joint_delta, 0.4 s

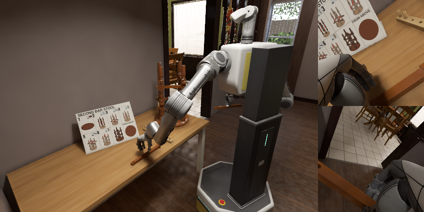R joints -16 29 -30 127 -13 -74 52, 399 -284 722, 0 0 -100, 97 -26 0, 14, tips 16 33 134, 25 63 135, 7 64 135, -11 64 131. L joints -41 64 -18 96 -22 -15 97, 249 610 654, 0 0 -100, -94 -35 0, 37, tips 14 -24 134, 25 -77 135, 6 -77 135, -11 -77 132. Torso joints 729. Base. Camera -745 968 1411, 83 -39 -39, -44 -89 -4

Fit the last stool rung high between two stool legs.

R500500500500500500500486t493526490i497484493m499494497r499496499 L523478490470496510488501t500500500i500500500m500500500r500499500 B500500500
